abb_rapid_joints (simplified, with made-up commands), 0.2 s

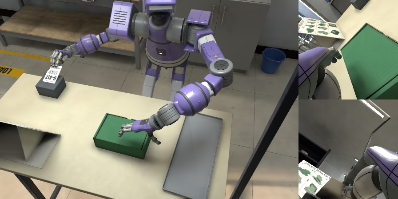R joints -15 24 58 82 -9 66 64, 238 -572 909, 96 0 -26, 26 0 96, 0, tips 15 41 124, 21 53 126, 4 53 125, -12 50 121. L joints 123 32 -104 74 129 -49 -69, 605 49 930, 20 -7 -98, 4 100 -6, 96, tips 15 36 107, 21 -130 107, 4 -130 108, -12 -131 105. Torso joints 390. Base. Camera 1225 286 1916, -64 -20 -74, -28 96 -2
T_ROB_R: MoveAbsJ [-14.5,23.7,57.6,81.6,-9.4,66.2,64.2], v10, fine, tool0;
T_ROB_R: g_MoveTo 0.0;
T_ROB_R: Set_thumb [14.7,41.4,124.2];
T_ROB_R: Set_index [20.5,52.6,125.7];
T_ROB_R: Set_middle [3.6,53.1,125.4];
T_ROB_R: Set_ring [-11.8,49.9,121.3];
T_ROB_L: MoveAbsJ [123.4,31.8,-103.5,74.2,128.6,-49.0,-69.0], v10, fine, tool0;
T_ROB_L: g_MoveTo 96.0;
T_ROB_L: Set_thumb [14.9,35.8,106.6];
T_ROB_L: Set_index [20.7,-129.6,107.0];
T_ROB_L: Set_middle [3.9,-130.1,108.3];
T_ROB_L: Set_ring [-12.3,-130.9,104.7];
Set_torso [389.7];
Set_base [0.0,0.0,0.0];

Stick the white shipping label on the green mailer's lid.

T_ROB_R: MoveAbsJ [-16.6,23.5,59.2,85.4,-8.6,63.7,65.7], v100, fine, tool0;
T_ROB_R: Set_thumb [15.8,50.3,121.2];
T_ROB_R: Set_index [20.2,46.9,123.6];
T_ROB_R: Set_middle [3.8,50.6,124.3];
T_ROB_R: Set_ring [-12.5,50.0,121.4];
T_ROB_L: g_MoveTo 95.5;
T_ROB_L: Set_index [20.6,-129.6,106.9];
T_ROB_L: Set_middle [4.0,-130.5,107.9];
T_ROB_L: Set_ring [-12.8,-130.4,105.0];
Set_base [0.1,0.0,0.0];
